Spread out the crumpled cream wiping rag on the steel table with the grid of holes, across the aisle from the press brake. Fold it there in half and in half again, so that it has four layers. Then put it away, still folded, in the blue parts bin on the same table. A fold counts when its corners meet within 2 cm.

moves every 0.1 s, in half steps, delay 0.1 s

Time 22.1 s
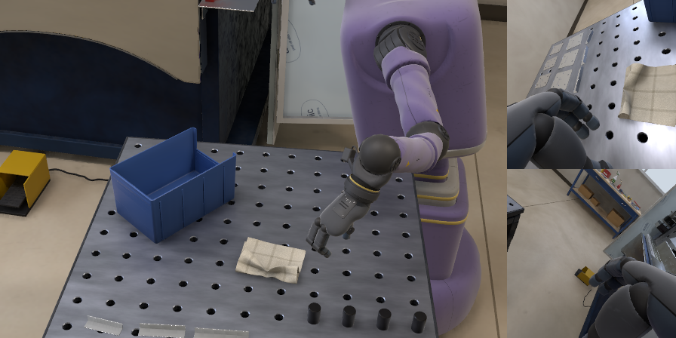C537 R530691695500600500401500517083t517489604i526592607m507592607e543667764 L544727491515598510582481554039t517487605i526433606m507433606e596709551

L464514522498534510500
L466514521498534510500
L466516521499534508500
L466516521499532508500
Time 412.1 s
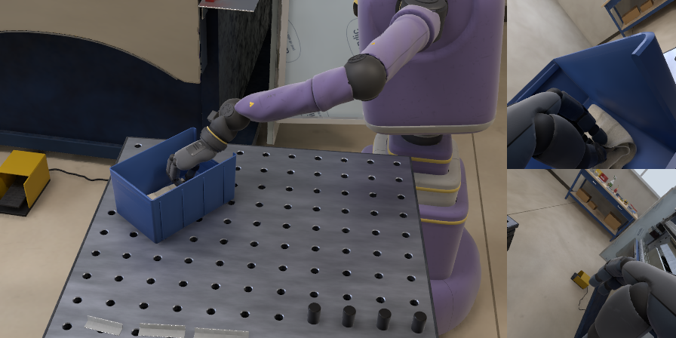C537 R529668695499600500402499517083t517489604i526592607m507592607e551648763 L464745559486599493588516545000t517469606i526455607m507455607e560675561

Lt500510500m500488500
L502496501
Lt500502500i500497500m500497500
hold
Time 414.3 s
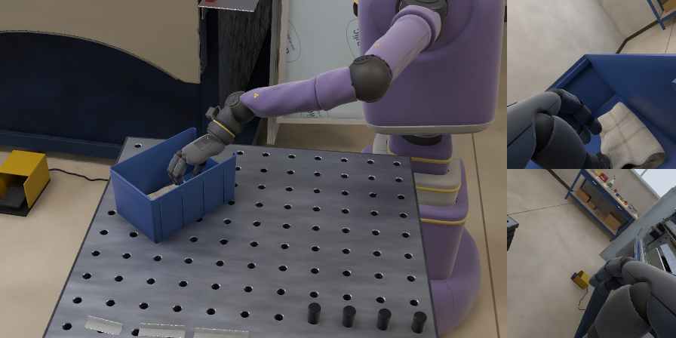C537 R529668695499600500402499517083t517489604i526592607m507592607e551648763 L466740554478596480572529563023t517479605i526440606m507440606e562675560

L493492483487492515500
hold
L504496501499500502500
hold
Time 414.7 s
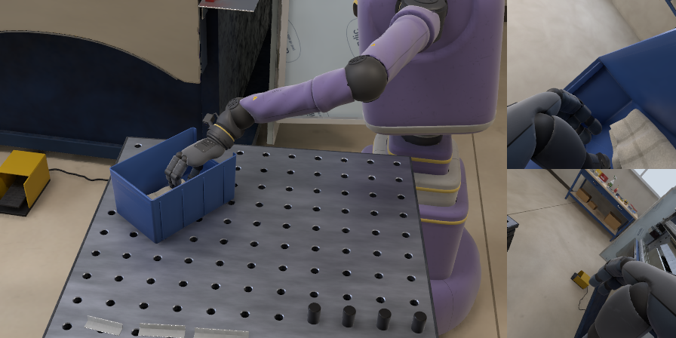C537 R529668695499600500402499517083t517489604i526592607m507592607e551648763 L465739551471591472566540564023t517479605i526440606m507440606e561676561

hold
L502504507505506494500
L504510511511512488500
L504510511513512488500
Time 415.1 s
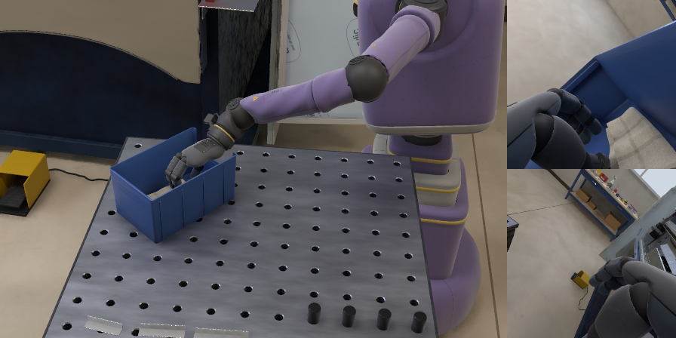C537 R529668695499600500401499517083t517489604i526592607m507592607e551648763 L465741552473593475569537562023t517479605i526440606m507440606e561676560

L505508510512512489500
L503506508507508492500
L503506505
L502506504500502500500
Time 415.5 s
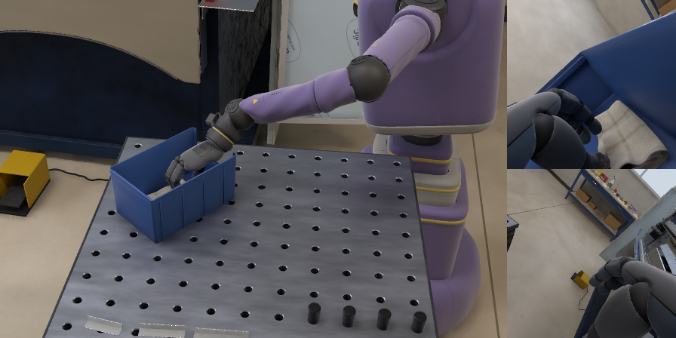C537 R529668695499600500401499517083t517489604i526592607m507592607e551648763 L465743554478596483575528560023t517479605i526440606m507440606e562676560

L502506501
L502504501500502500500
L500502503
L499500504500502500500
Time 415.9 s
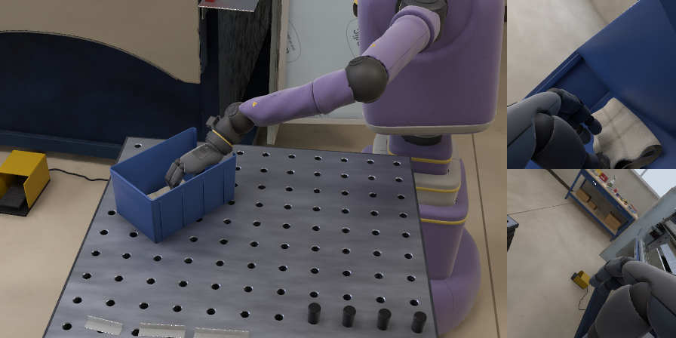C537 R529668695499600500402499517083t517489604i526592607m507592607e551648763 L465745554478596483576527559023t517479605i526440606m507440606e561676560

L499500504
L499498504499504502500
L498496506
L498496506500504500500
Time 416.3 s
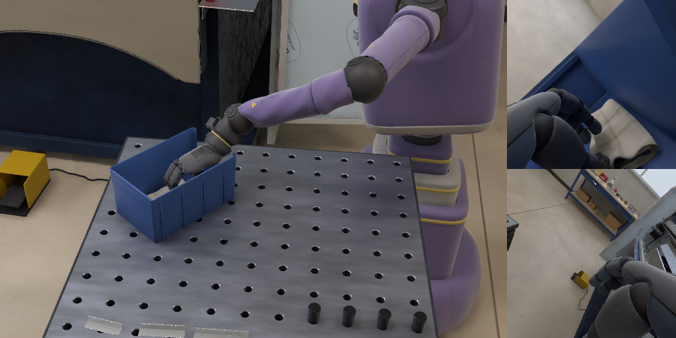C537 R529668695499600500402499517083t517489604i526592607m507592607e551648763 L464746555478596483577528557023t517479605i526440606m507440606e560677561

L498498506
L498498506500504500500
L498496506
hold
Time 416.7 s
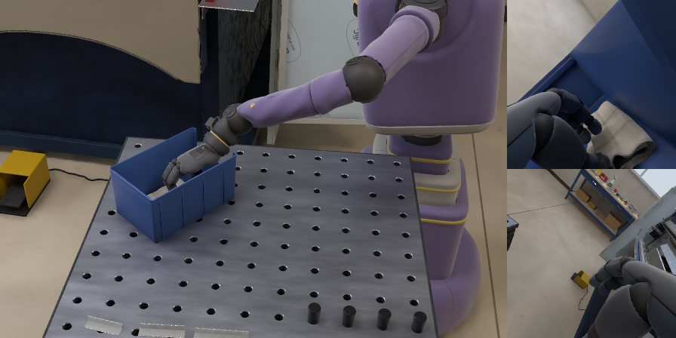C537 R529668695499600500402499517083t517489604i526592607m507592607e551648763 L463746556478596484579527555023t517479605i526440606m507440606e560677561

hold
hold
L502498501500502500500
L500500503
L500502506500502500500
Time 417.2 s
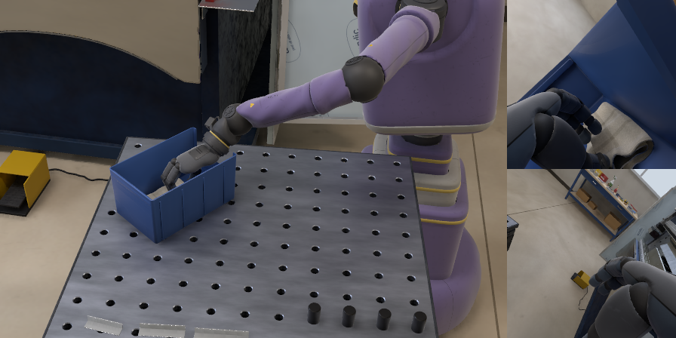C537 R529668695499600500402499517083t517489604i526592607m507592607e551648763 L463747556478596484580527554023t517479605i526440606m507440606e560677561

L500500506
L499500504499502502500
L499500504
L499500504500502500500
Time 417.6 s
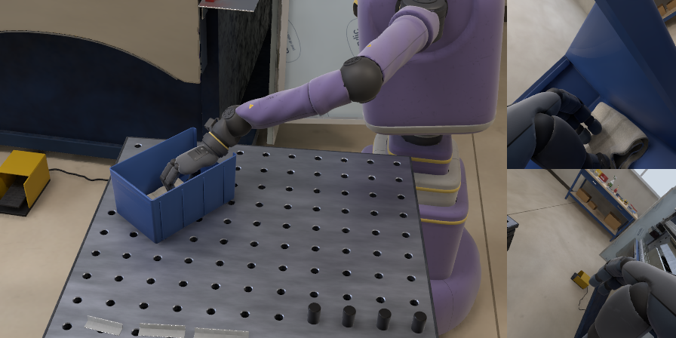C537 R529668695499600500402499517083t517489604i526592607m507592607e551648763 L462748557477596484580528553023t517479605i526440606m507440606e559677562

L499500504500504500500
L502502504
L502502504500502500500
L499504504500504500500
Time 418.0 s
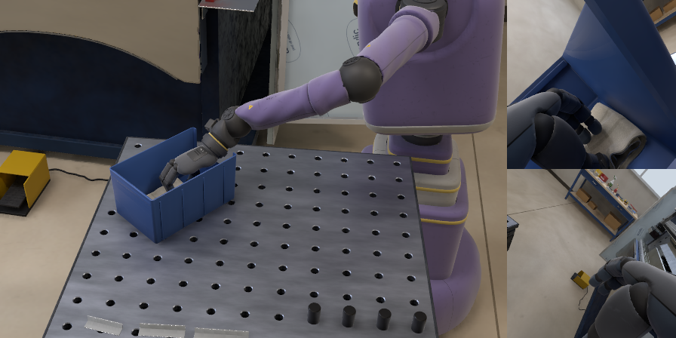C537 R530668695499600500402499517083t517489604i526592607m507592607e551648763 L462748557477596485581528551023t516478605i526440606m507440606e558678562

L499504504500504500500t501502501
L499502504500504500500
L498502506500506500500
L498504506500506500500t502503501
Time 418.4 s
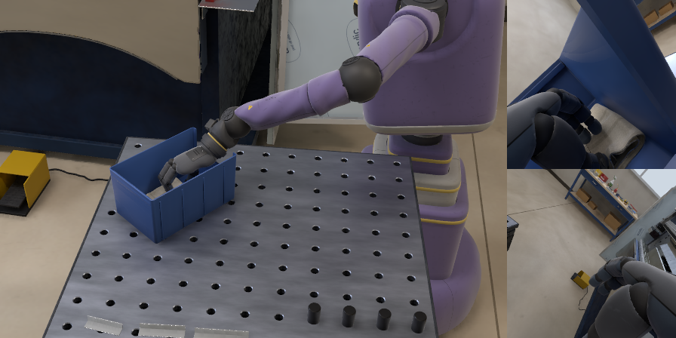C537 R530668695499600500402499517083t517489604i526592607m507592607e551648763 L461748558476596486583528549022t516478605i526440606m507440606e558678562

L499504507500504500500
Lt502504501
hold
Lt503505501
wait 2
L503502503t503506500
L503498503
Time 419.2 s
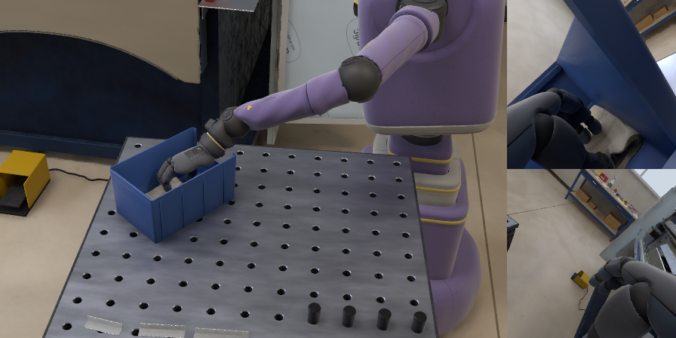C537 R529668695499600500402499517083t517489604i526592607m507592607e551648763 L460748558476596486584527547022t516478606i526440606m507440606e558678563

L504496501
L504494501
L504492501
L504490501t500503501
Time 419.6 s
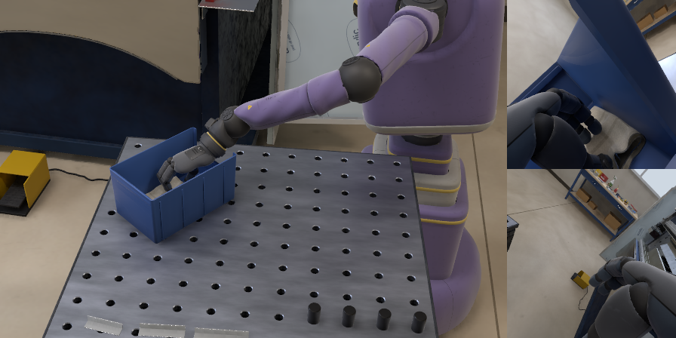C537 R529668695499600500401499517083t517489604i526592607m507592607e551648763 L461748558476596487584527547026t519482605i526440606m507440606e558678562

L504488498499498502500t499502501
L505488497500496500500t498499500
L505486497500496500500t498496500
L505486497500494500500
